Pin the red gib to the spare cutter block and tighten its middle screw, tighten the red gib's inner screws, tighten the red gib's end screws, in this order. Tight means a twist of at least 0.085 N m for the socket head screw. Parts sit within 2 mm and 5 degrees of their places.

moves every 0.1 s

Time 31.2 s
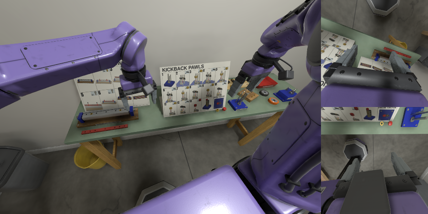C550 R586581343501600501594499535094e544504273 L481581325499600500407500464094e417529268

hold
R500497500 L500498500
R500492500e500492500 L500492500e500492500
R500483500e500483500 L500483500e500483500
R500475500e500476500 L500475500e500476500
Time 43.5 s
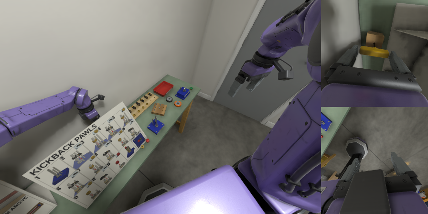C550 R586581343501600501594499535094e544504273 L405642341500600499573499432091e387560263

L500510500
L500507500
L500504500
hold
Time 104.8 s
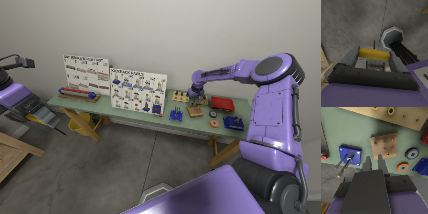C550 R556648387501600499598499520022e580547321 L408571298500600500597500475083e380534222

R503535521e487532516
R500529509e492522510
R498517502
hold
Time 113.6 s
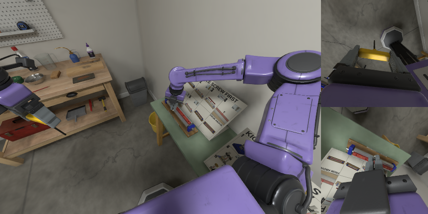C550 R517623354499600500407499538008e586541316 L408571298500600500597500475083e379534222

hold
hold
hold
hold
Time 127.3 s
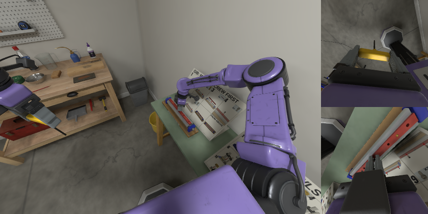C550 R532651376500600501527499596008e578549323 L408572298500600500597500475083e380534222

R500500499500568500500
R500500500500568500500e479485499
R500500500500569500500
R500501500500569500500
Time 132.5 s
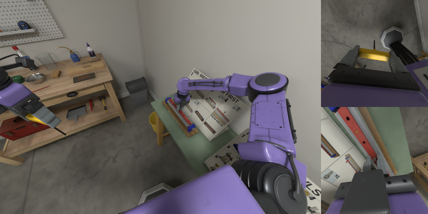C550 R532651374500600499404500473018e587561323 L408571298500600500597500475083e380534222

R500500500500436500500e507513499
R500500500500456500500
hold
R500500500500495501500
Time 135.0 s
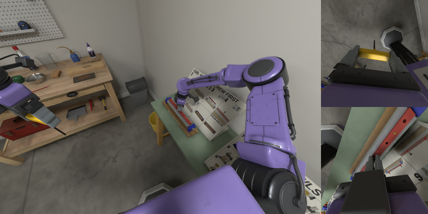C550 R532652376500600501527499596008e577548323 L408571298500600500597500475083e380533222

R500501499500569500500e478484500
R500501499500569499500
R500501499500569500500
R500501499500569500500e475487498
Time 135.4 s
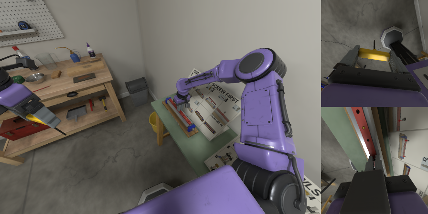C550 R533652376501600501596499529008e568542323 L408572298500600500597500475083e380534222

R500501499500569500500
R500500500500569500500
R500500500500568500500
R500500500500568500500
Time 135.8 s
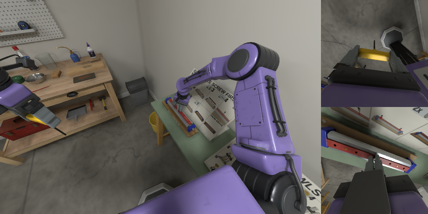C550 R533652376501600500588499452008e557537322 L408571298500600500597500475083e380534222

R500500500500568500500e473495496
R500500500500569500500
R500500500500569499500
R500500499500569499500
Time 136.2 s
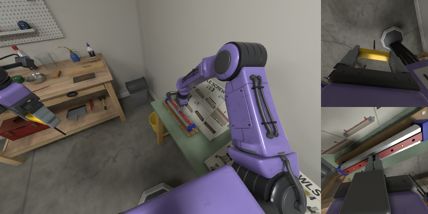C550 R533652375500600499507499400008e547536320 L408571298500600500597500475083e380533222

R500501500500568499500e474500496
R500501500500564500500
R500501500500544500500
hold
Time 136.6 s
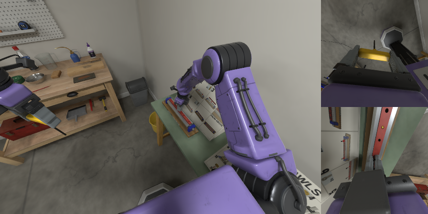C550 R533652375499600499434499425008e539536319 L408572298500600500597500475083e380534222

hold
hold
R500501500500499500514
R500501500500499500510
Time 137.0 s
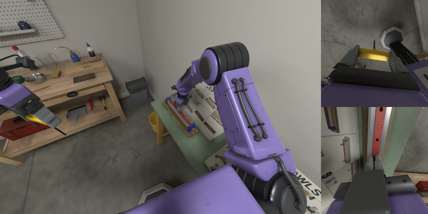C550 R533652375500600499430499428008e538536318 L408572298500600500597500475083e380534222

hold
hold
R500499500500496500500
R500499500500475500500
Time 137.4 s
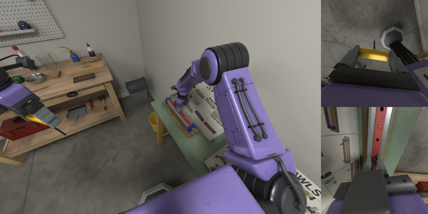C550 R533652374500600499431499428018e538536318 L408572298500600500597500475083e380534222

R500499500500452500500
R500500500500436500500
R500500500500432500500
R500500500500431500500e529502505
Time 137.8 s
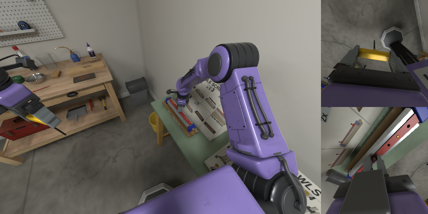C550 R533652375501600499496499400018e545536320 L408572298500600500597500475083e380534222

R500500499500431500500
R500500499500431500500
R500500499500432500500
R500500500500432500500e530509504
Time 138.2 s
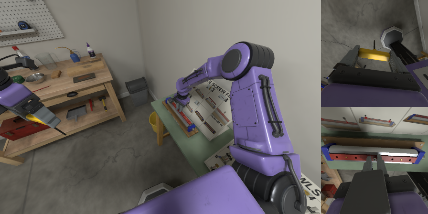C550 R533652375501600500568499427018e556537321 L408571298500600500597500475083e380534222

R500500500499431500500
R500500500499431500500
R501500500500432500500
R501500500500432500500e527514502
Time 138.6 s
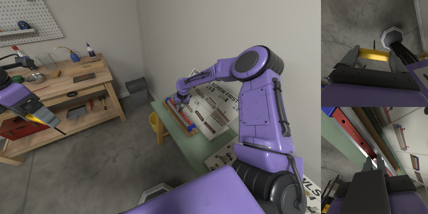C550 R533652376501600500600499507018e566541323 L408571298500600500597500475083e380534222

R500500500500431500500
R500500500500431500500
R500500500500431500500e522517501
R500501500500432500500
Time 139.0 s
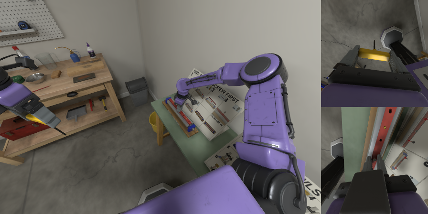C550 R532652376500600501557499582018e575547323 L408571298500600500597500475083e380534222

R500500500500432500500
R500500500500432500500e516517500
R500500499500431500500
R500500499500431500500
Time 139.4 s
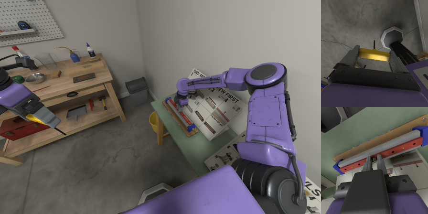C550 R532652375500600501462499592018e582554323 L408571298500600500597500475083e380534222

R500500500500431500500e512515499
R500500500500431500500
R500500500500431500500
R500500500500431500500e509514499
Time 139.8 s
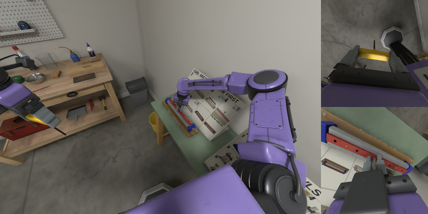C550 R532652375499600500404499528018e586559323 L408571298500600500597500475083e380534222

R500500499500431500500
R500500500500432500500
R500500500500436500500
R500499500500456500500
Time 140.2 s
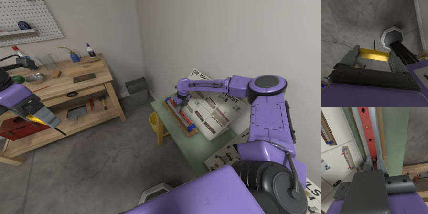C550 R532652374500600499417500444018e588563323 L408572298500600500597500475083e380534222

R500500500500479500500
hold
hold
hold
R500499500500500500482
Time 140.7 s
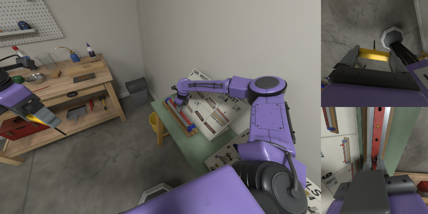C550 R533652374500600499429500430018e588564323 L408572298500600500597500475083e380534222

hold
hold
hold
hold
hold
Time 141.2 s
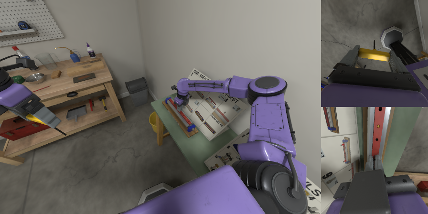C550 R533652374500600499429500429008e588564323 L408572298500600500597500475083e380534222

R499500499500514500500e500501500
R499500499500537500500
R499500499500558500500
R499500499500567500500e494490501
